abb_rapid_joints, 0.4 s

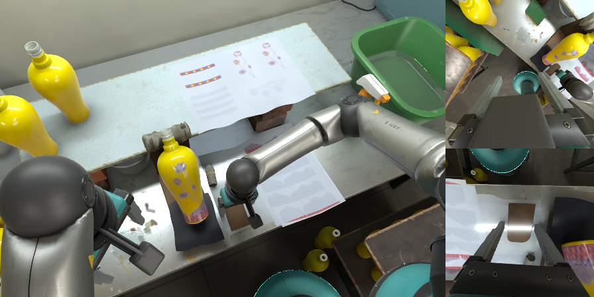R joints 40 47 -67 106 55 -84 104, 343 -171 16, 0 0 -100, 76 65 0, 66. L joints 101 20 -83 76 -83 103 -122, 460 49 341, 0 0 -100, 0 -100 0, 80. Torso joints 255. Camera 301 73 814, 16 -44 -88, -92 -38 3
T_ROB_R: MoveAbsJ [40.1,47.0,-66.8,106.5,54.7,-83.9,103.6], vmax, fine, tool0;
T_ROB_R: g_MoveTo 66.0;
T_ROB_L: MoveAbsJ [100.9,20.4,-82.5,76.5,-82.5,103.3,-122.2], vmax, fine, tool0;
T_ROB_L: g_MoveTo 80.0;
Set_torso [255.2];

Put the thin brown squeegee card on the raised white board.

T_ROB_R: MoveAbsJ [39.8,46.6,-67.0,105.6,54.3,-83.3,103.3], vmax, fine, tool0;
T_ROB_L: MoveAbsJ [100.9,20.3,-82.5,76.4,-82.5,103.3,-122.3], vmax, fine, tool0;
